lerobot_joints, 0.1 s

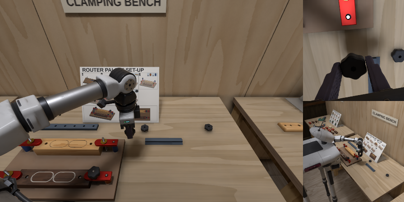R joints -74 109 83 119 70 86 -143, 647 85 145, 1 -1 -100, 99 14 1, 40. Torso joints 554. Base. Head 0 37. Camera 257 0 580, 80 0 -60, 0 -100 0
{"j1.pos": -74.3, "j2.pos": 108.7, "j3.pos": 82.8, "j4.pos": 118.5, "j5.pos": 70.4, "j6.pos": 86.4, "j7.pos": -143.0, "grip.pos": 36, "t1.pos": 554.1, "forward.pos": 0.0, "left.pos": 0.0, "turn_left.pos": 0.0, "pan.pos": 0.0, "tilt.pos": 36.6}

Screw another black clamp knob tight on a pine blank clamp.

{"j1.pos": -79.0, "j2.pos": 109.9, "j3.pos": 83.8, "j4.pos": 116.8, "j5.pos": 70.0, "j6.pos": 85.9, "j7.pos": -151.9, "grip.pos": 27, "t1.pos": 554.1, "forward.pos": 0.0, "left.pos": 0.0, "turn_left.pos": 0.0, "pan.pos": -0.1, "tilt.pos": 36.6}
